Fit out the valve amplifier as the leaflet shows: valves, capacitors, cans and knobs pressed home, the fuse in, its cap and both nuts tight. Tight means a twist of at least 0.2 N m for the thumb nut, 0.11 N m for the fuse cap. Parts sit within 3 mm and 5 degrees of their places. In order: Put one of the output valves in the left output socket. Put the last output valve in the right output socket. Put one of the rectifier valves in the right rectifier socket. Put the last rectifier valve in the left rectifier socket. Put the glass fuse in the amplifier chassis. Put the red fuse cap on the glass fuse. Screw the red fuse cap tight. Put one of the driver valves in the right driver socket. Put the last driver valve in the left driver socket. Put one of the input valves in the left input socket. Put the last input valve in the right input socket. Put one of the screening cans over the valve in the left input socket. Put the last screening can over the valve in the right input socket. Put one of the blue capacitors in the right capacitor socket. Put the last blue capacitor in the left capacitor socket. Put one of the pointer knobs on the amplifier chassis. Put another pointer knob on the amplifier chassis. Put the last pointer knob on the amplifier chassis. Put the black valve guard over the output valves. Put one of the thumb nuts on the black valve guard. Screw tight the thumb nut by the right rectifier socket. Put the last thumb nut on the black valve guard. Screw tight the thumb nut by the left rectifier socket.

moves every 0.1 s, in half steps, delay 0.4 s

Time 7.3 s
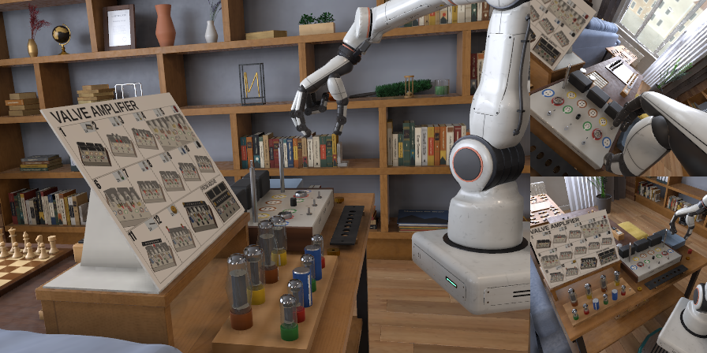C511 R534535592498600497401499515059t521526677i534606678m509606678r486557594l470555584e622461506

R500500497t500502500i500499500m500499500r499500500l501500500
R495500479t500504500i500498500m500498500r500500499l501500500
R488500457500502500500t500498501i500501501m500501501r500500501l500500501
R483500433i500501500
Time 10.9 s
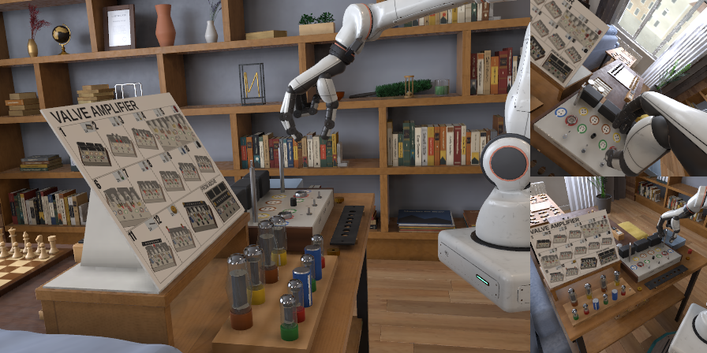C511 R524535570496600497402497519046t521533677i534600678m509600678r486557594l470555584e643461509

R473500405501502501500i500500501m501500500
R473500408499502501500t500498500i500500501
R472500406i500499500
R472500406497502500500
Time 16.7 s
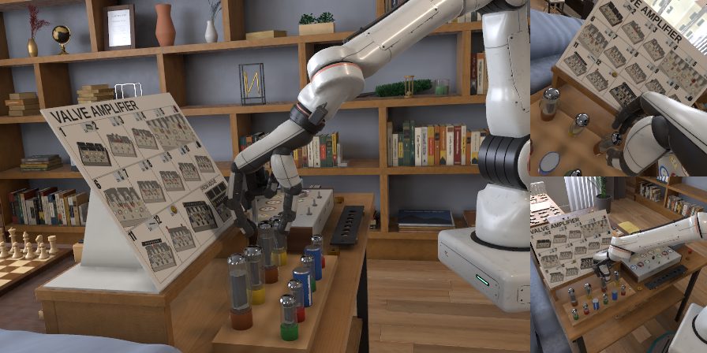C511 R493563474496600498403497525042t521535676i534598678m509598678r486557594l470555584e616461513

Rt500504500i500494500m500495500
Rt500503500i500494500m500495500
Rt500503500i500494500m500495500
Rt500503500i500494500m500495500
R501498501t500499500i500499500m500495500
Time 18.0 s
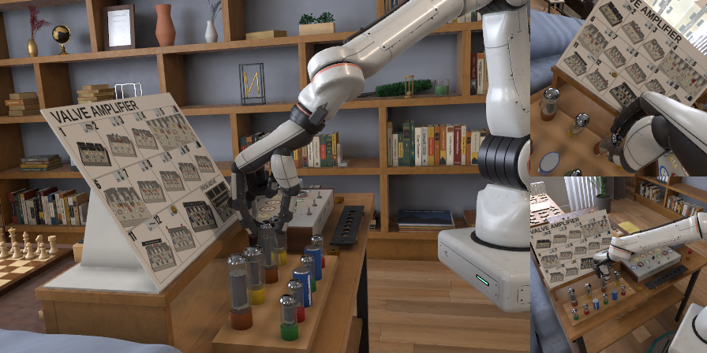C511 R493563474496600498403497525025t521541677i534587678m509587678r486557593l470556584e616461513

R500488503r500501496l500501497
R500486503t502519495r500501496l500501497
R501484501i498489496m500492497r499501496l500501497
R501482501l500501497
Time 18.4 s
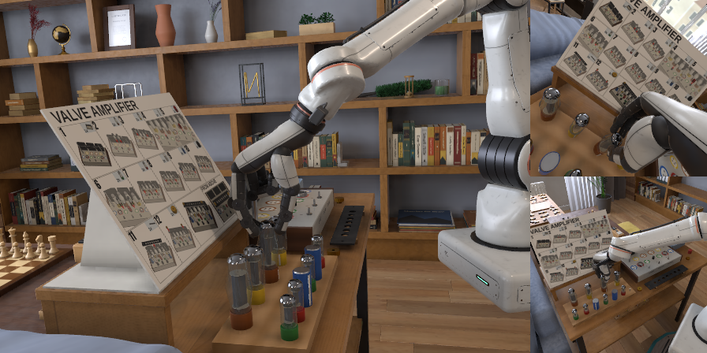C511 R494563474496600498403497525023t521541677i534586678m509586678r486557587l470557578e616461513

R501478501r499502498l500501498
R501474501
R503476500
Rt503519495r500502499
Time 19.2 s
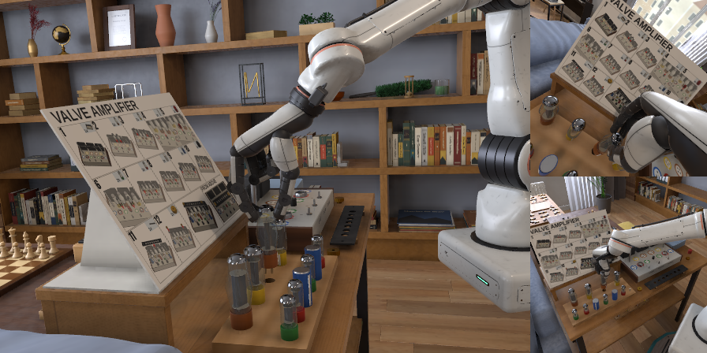C511 R494556474496600497403497525023t521542676i534586678m509586678r485560580l469559573e618460514

R500452503
R502424504t503521494i498488496
R503410508
R506414532500502500500t503523493i497487496m500491496
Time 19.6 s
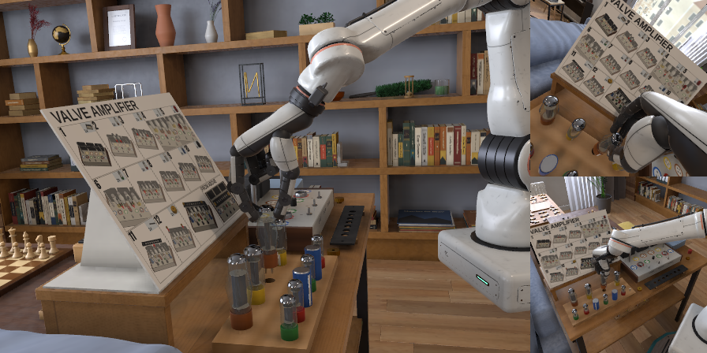C511 R494555474496600498403497525023t521542677i534586678m509586678r486561580l469559572e618460514

R507432561
R511460583499504499500
R514484594500506500500
R516496601501506499500
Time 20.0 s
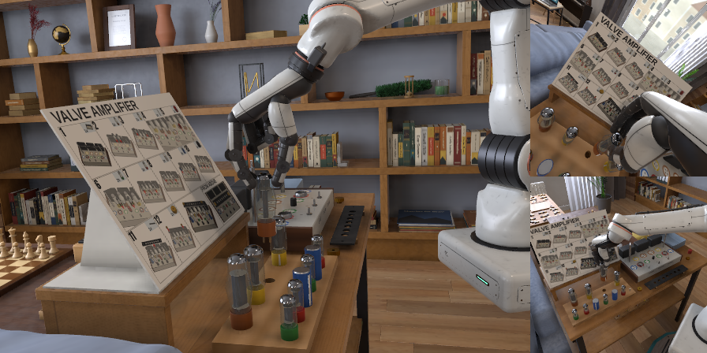C511 R494541474496600497403496525023t521542676i534586678m509586678r486561580l469559572e622460516

R516496601501504499500
R513496601503504500500
R513498601501506501500
R510500601500506500500
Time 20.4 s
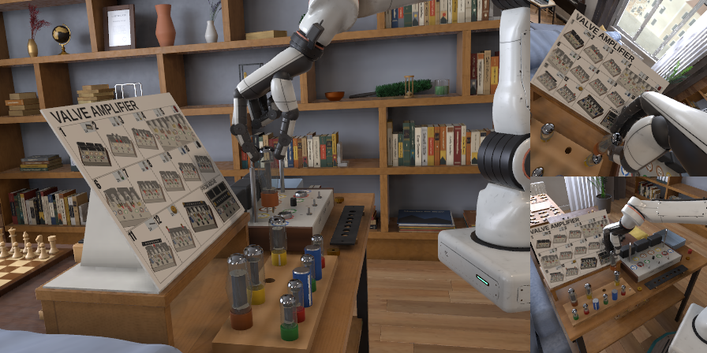C511 R496532494496600497404497529023t521542676i534586679m509586678r486561580l469559572e630459520

R506504600503506500500
R499508599503506500500
R495514598503506500500
R489516598503506500500
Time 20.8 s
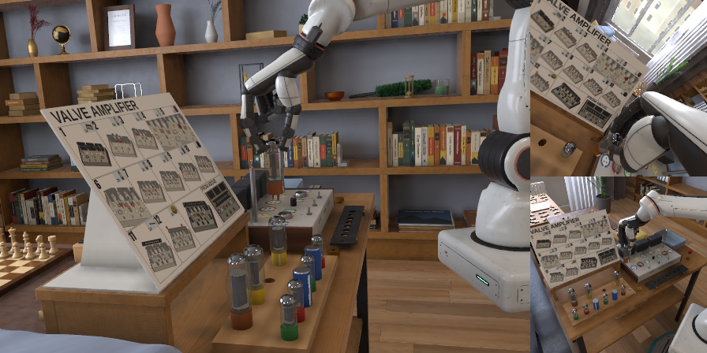C511 R499531516496600497405497532023t521542676i534586678m509586678r486561580l469559572e637460520

R485516594503506500500
R483518596503506500500
R483522593501508501500
R487532574
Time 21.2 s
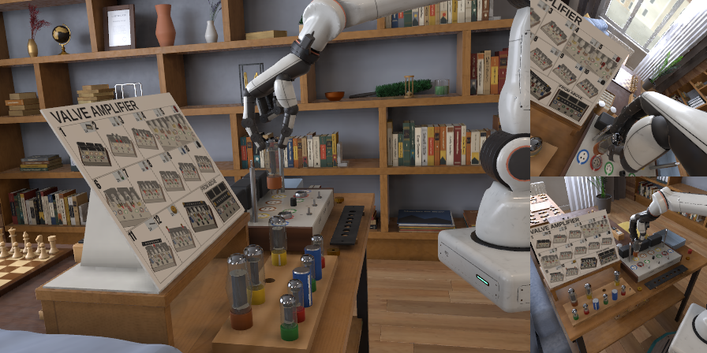C511 R499533536496600497406497535023t521542676i534586679m509586678r486561580l469559572e636460518

R491542554
R497542527503502500500
R499534507
R500520497
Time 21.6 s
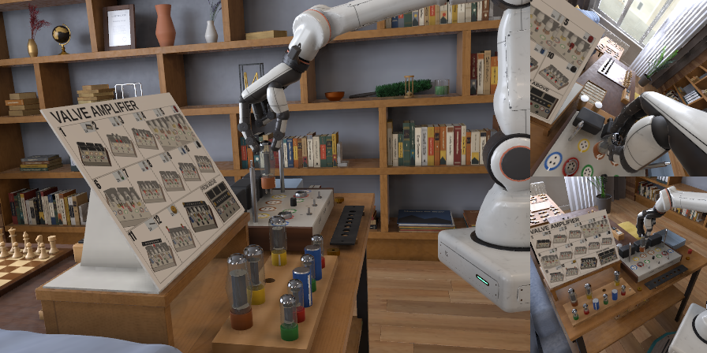C511 R495538559496600497408498540023t521542676i534586679m509586678r486561580l469559572e628459520

hold
hold
R503498500501500501500
hold
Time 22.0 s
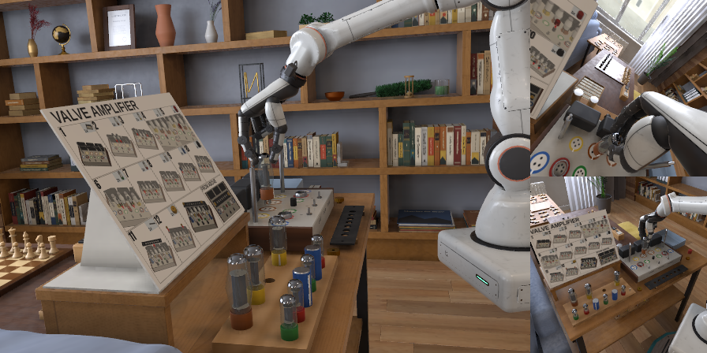C511 R494547564496600497409498541023t521542676i534586679m509586678r486561580l469559572e623460522

hold
hold
hold
R500498497
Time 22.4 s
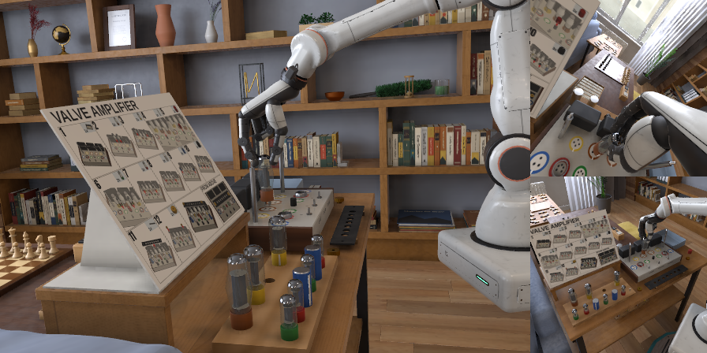C511 R494547564496600498409497541023t521542676i534586679m509586678r486561580l469559572e623460522

hold
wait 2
R501504501500508500500
R501508501500514500500
R500508500
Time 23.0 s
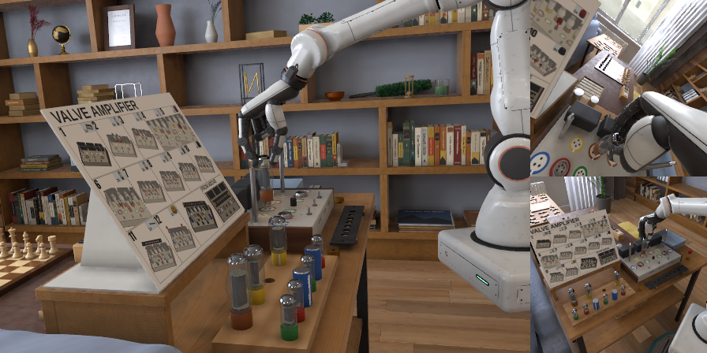C511 R494547564496600498409497541023t521542676i534586679m509586678r486561580l469559572e623460521

R500506500
R500508500500500500500
R501506499
R503506500
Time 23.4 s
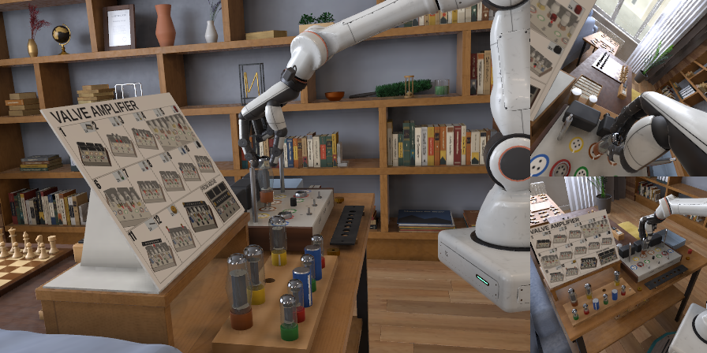C511 R494548564496600498410497544023t521542676i534586679m509586678r486561580l469559572e623460521

R503506500
R503506500
R501506499i498486495
R500508500
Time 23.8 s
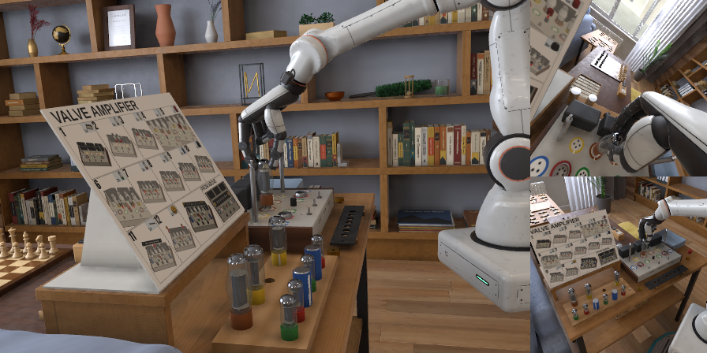C511 R494550564496600498411497546023t521542676i534586679m509586678r486561580l469559572e622460522

R501508501
hold
hold
hold
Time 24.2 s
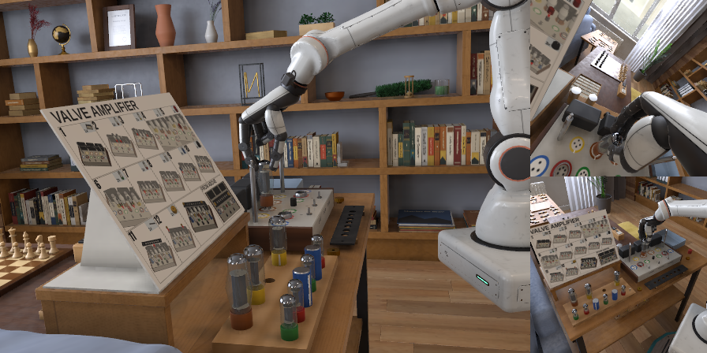C511 R494551564495600498411497546023t521542676i534586678m509586678r486561580l469559572e622460522

R501504499
R503506497
R501508499t504522494
hold
R501508499
R503510500
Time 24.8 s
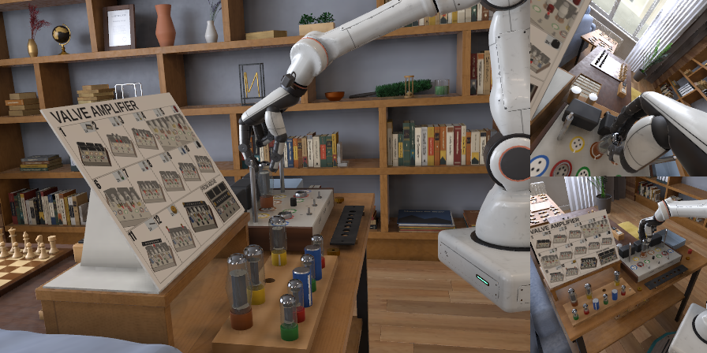C511 R494551564496600498411497546023t521542676i534586678m509586678r486561580l469559572e622460522

hold
hold
hold
R501510499
R503512500
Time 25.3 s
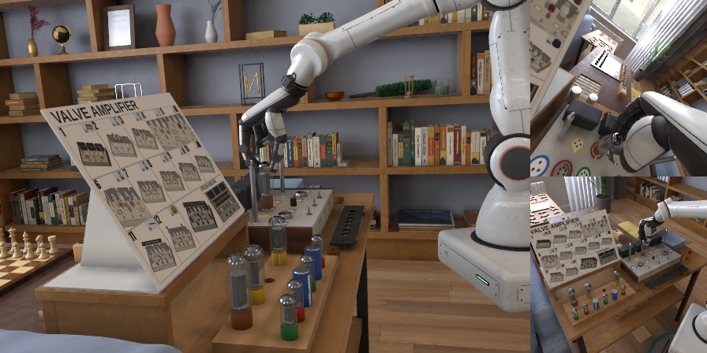C511 R494552564495600499411497546023t521542676i534586678m509586677r486561580l469559572e622460522

hold
R503514500
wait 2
R503508500
R503504500
R503500500
R501498501
R500494500t505523493i497486495m499491497
R500492500
hold
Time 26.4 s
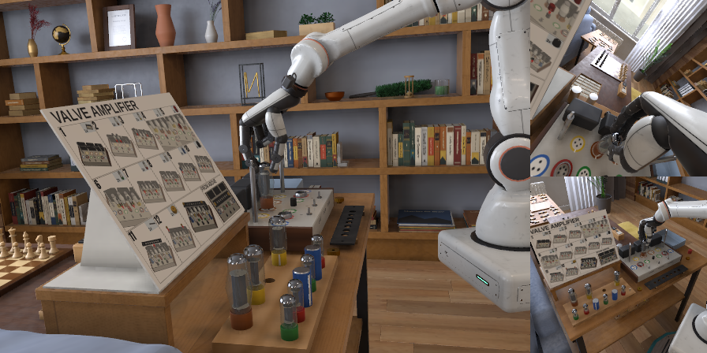C511 R494552564495600498411497546023t522542676i534586678m509586677r486561580l469559572e622460522

hold
R503496500t505528491i497483494m500489495
R503500500t505530491i497482494
R503504500t505531490i497481494m500488495
R503508500
R503512500
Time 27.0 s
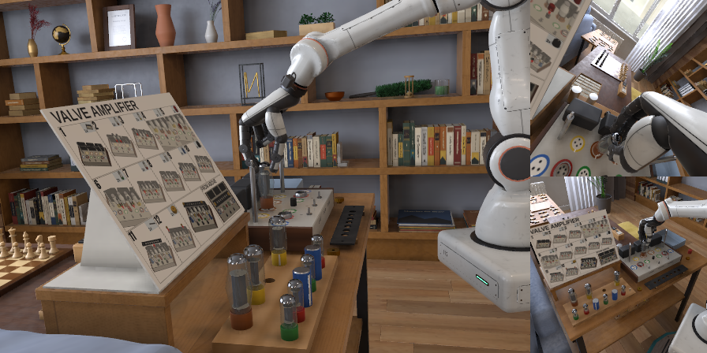C511 R494552564496600498411497546022t522542676i534586678m508585678r486561580l469559572e622460522

R503514500
R503516500
R501518499
R501520499
R504520498
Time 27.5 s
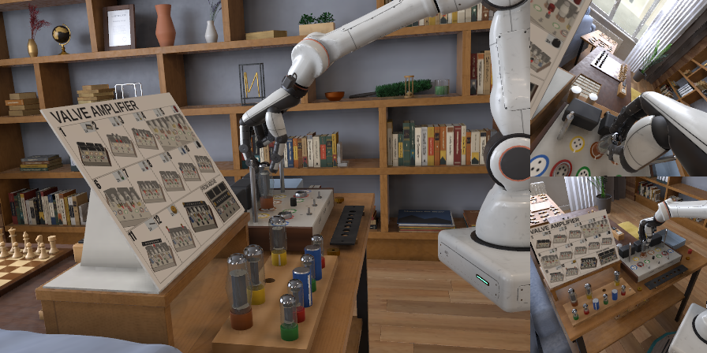C511 R494552564495600499411496546022t522542676i535585679m509585678r486561580l469559572e623460522

R504520498
hold
hold
hold
R503516500
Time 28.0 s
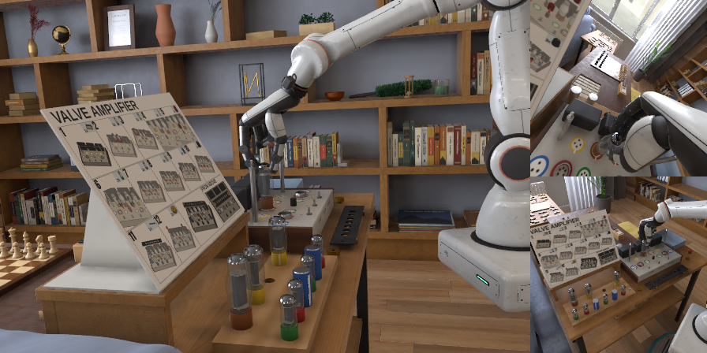C511 R494552564495600499412496546022t522542676i535585679m509585678r486561580l469559572e622460522

R503518500
R504520498
R504522498
Rt506530490i495481493
Rt502530490i496484494m499486494
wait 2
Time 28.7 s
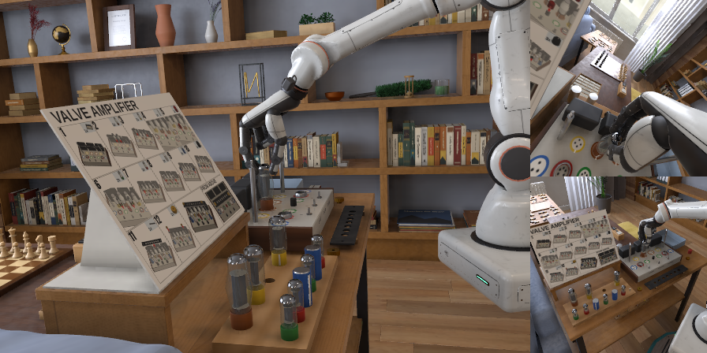C511 R494553564495600499412496546022t522542676i535585679m509585678r486561580l469559572e622460522

R503516500
R504508498
R503504500
R503498500
R503496500
R503494500
hold
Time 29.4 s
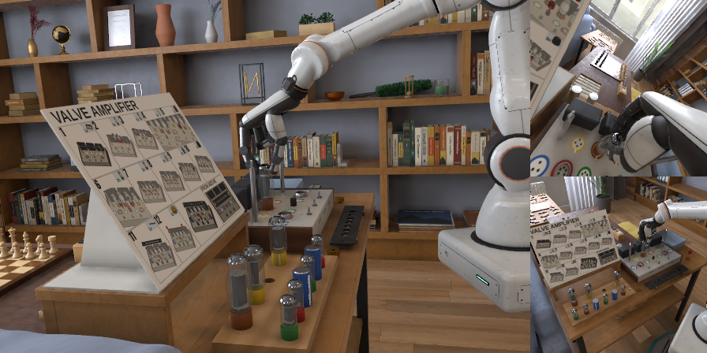C511 R494553564495600499412496546022t521542676i534585679m509586678r486561580l469559572e622460522

hold
Rt501516496i498491497m500493497
R501496501t500501500i500499500m500499500
Rt500499500i500501500m500501500
Rt500499500i500502500m500502500
Rt500499499i500502499m500502499
R501496499t500498500i500502500m500503500
Rt500492500i499510500m500509500r500497504l501498504
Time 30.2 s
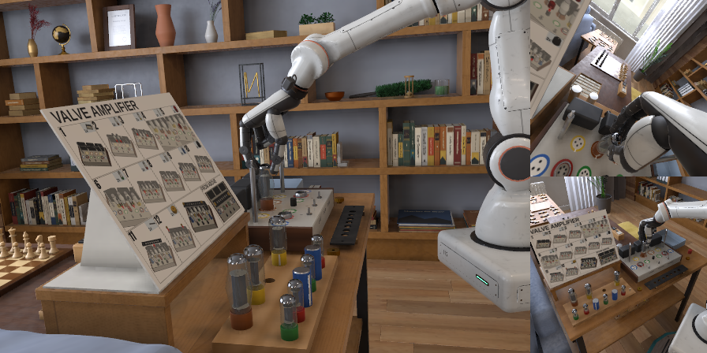C511 R494553564495600499411497546024t521541677i534586679m509586678r486561580l469559572e622460522

Rt500494500i499509500m500509500r500496505l500498504
Rt500498500m500506500r500497509l501498508
Rt500502500r500499507l501498506
R501496501r500500506l500500504
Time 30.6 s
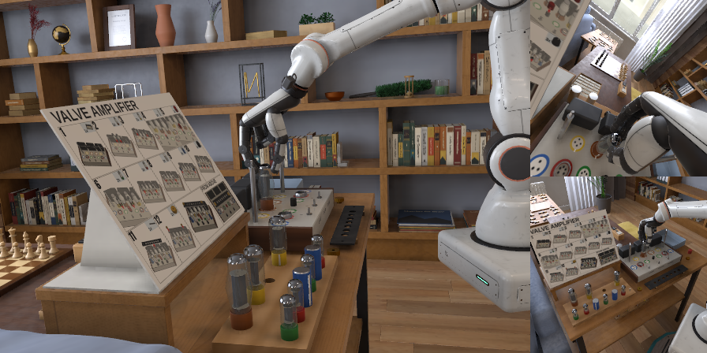C511 R494552564496600498411497546029t521539676i535589678m509589678r486561580l469559572e622460522

R501478501r500500503l500500502
R501454499m500501500r500500503l500500503
R502428491500496500500
R506420481500488500500
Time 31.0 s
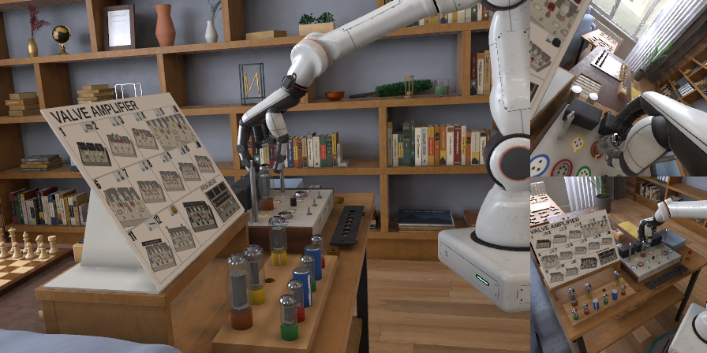C511 R494552564496600498411497546042t521534677i534598678m509597678r486557589l470556580e622460522

R511442461500478500500l501500501
R511472443500468500500
R513492436499464499500
R515498436499464499500
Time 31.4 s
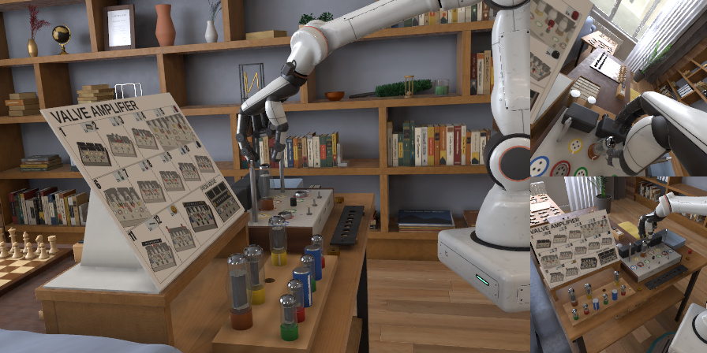C511 R494543563495600498411497545041t521535677i534598678m509598678r486557593l469556584e625460521

R515502436499464499500
R513500436497464500500
R511502437497464500500
R510502436497464500500
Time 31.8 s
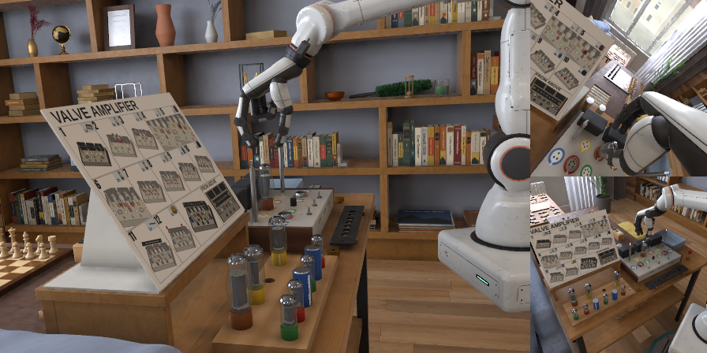C511 R497534552496600498403496525041t521535677i534598678m509598678r486557593l470556585e630459519

R507502436497464500500
R504502436497464500500
R501504436497464497500
R498504436497464497500
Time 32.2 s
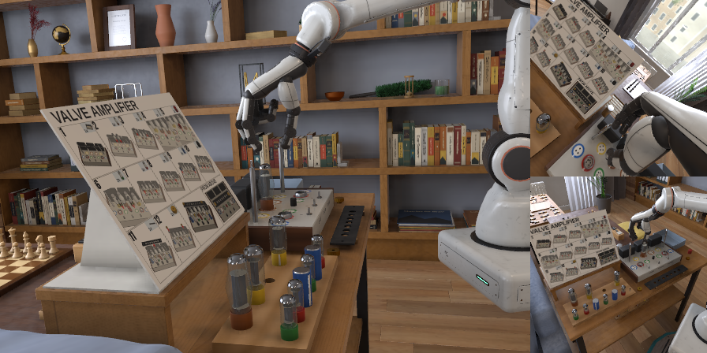C511 R500535537496600498400496498041t521535677i534598678m509598678r486557593l470556585e634460518

R497504435497464500500
R496506436497464500500
R493506437497464500500
R490506437497464500500
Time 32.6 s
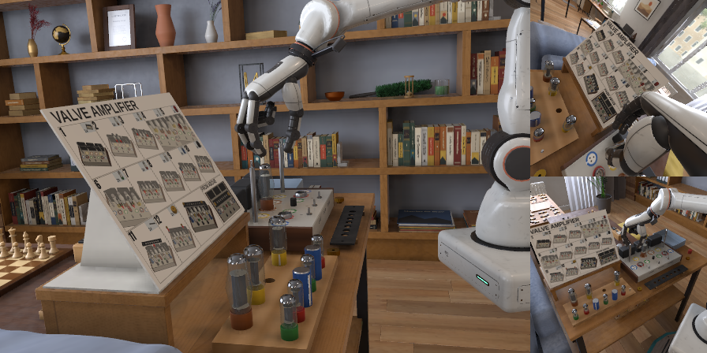C511 R501535523498600497404497471041t521535677i534598678m509598678r486557593l470556585e633460518

R488506435497464500500
R487504437499464499500
R487504437499464499500
R487506437496466499500
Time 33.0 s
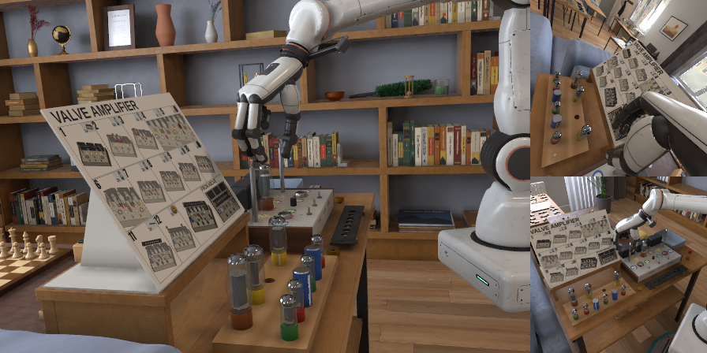C511 R501536510499600497414497449041t521535677i534598678m509598678r486557593l470556585e628459519

R487506437496466499500
R486506438497464500500
R486506436499464501500
R487506437497466500500
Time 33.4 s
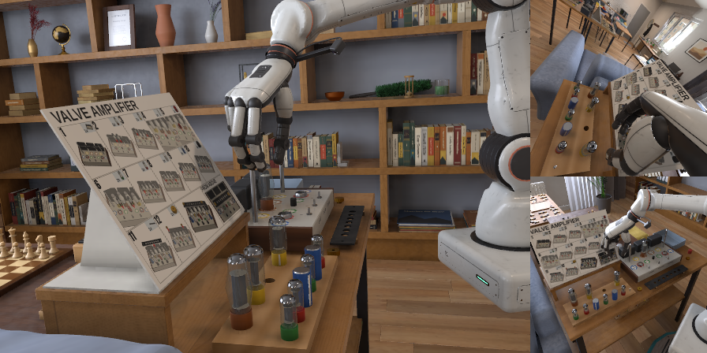C511 R499536496500600497432498427041t521535677i534598678m509598678r486557593l470556585e619460520

R487506437499464499500
R487504437499464499500
R489504438497466500500
R490506437497466500500
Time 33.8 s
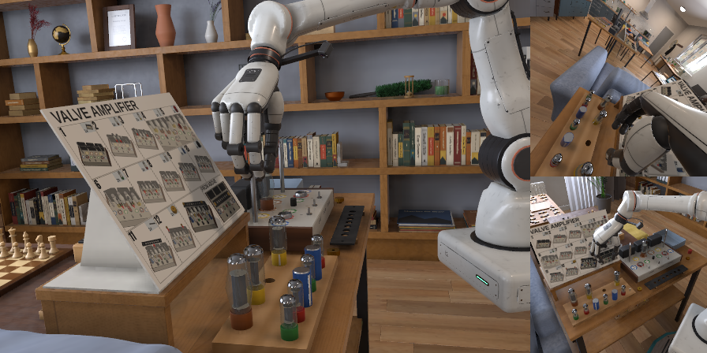C511 R496538480501600497457498410041t521535677i534598678m509598678r486557593l470556585e607462518

R489506438497466500500
R489504438499466499500
R489502438500464500500
R490504437499464501500
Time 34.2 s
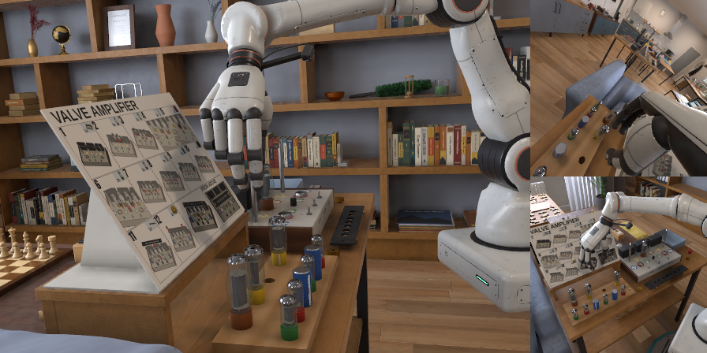C511 R494539468503600497480498402041t521535677i534598678m509598678r486557593l470556585e594467515

R489504438497466500500
R489504438499466499500
R487510440499466499500
R489518444500468500500
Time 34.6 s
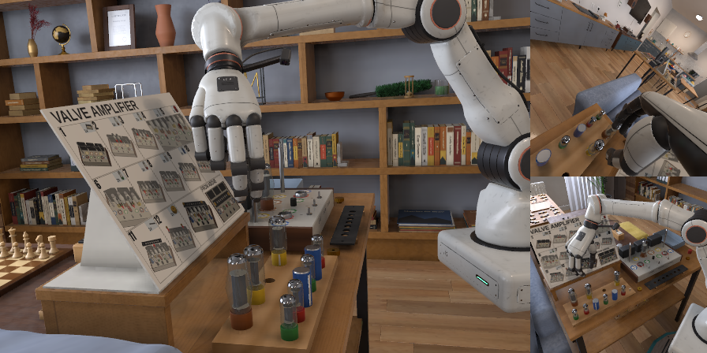C511 R491540452504600498512498401041t521535677i534598678m509598678r486557593l470556585e581475509

R491536457500474500500
R494552473500484500500
R497552489
R500540497
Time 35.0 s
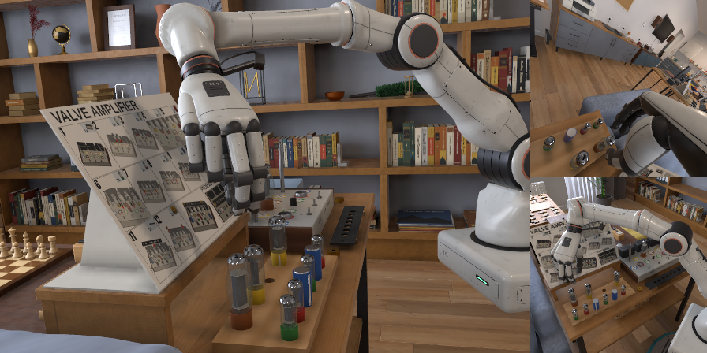C511 R488542439504600498538497407041t521535677i534598678m509598678r486557593l470556585e567488500

R503520503
hold
hold
R500498503
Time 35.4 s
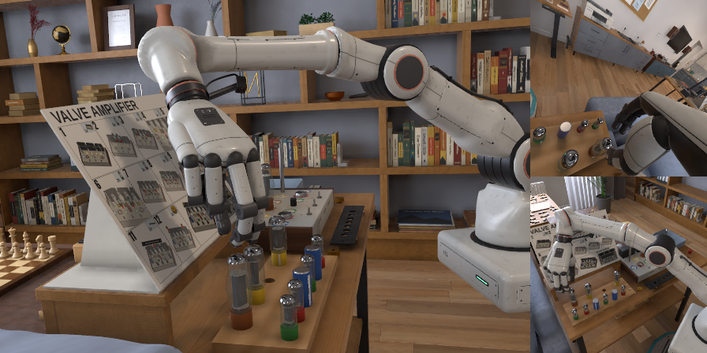C511 R487552432504600500550498414041t521535677i534598678m509598678r486557593l470556585e560499494

hold
hold
R503502503
R503510500
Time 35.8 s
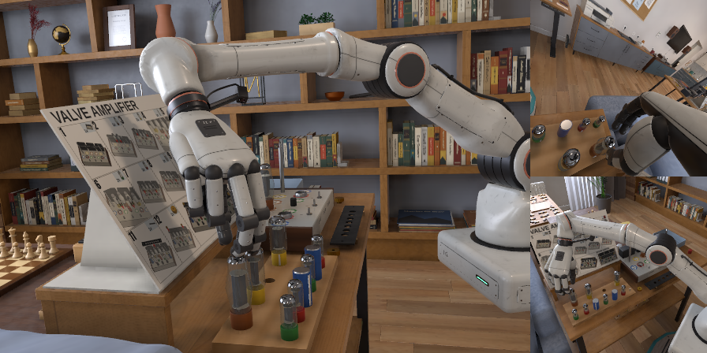C511 R487555432504600499550497413041t521535677i534598678m509598678r486557593l470556585e560498494

R504518498
R504522501
R504524501
R501524501
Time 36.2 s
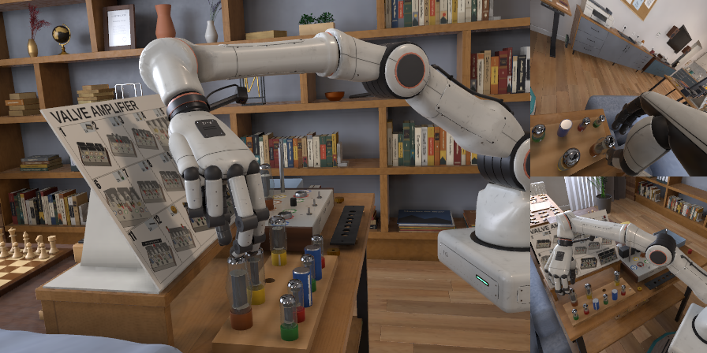C511 R487555432504600499550497413041t521535677i534598678m509598678r486557593l470556585e560498494

R501518501
R501510501
R503502503
hold
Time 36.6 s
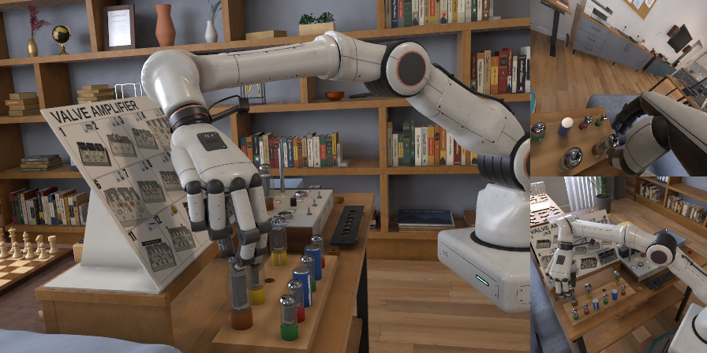C511 R487560432504600499550497413041t521535677i534598678m509598678r486557593l470556585e561498494

hold
hold
hold
hold
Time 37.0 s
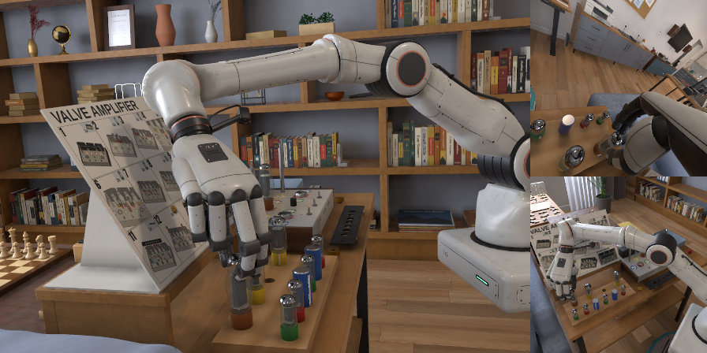C511 R487564432505600499550497413041t521535677i534598678m509598678r486557593l470556585e561498494

hold
R502498504
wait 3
Rt500505500i500494500m500495500
hold
Rt500505500i500494500m500495500
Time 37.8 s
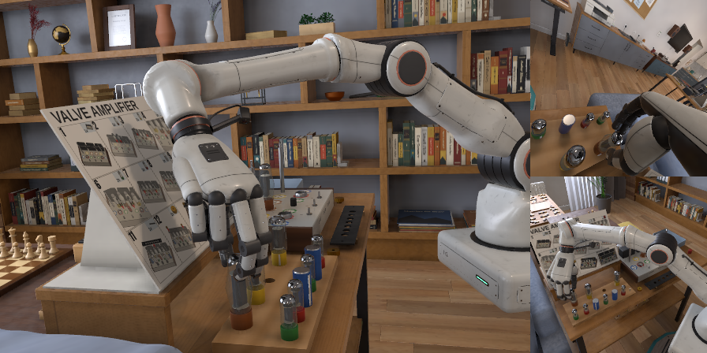C511 R487564432504600499550497413041t521535677i534598678m509598678r486557593l470556585e561497494

Rt500505500i500494500m500495500
Ri500494500m500495500
Rt500499500i500497500m500495500
Ri500499499m500498499
Rt501512497i499493498m500496498r500500499l500500499
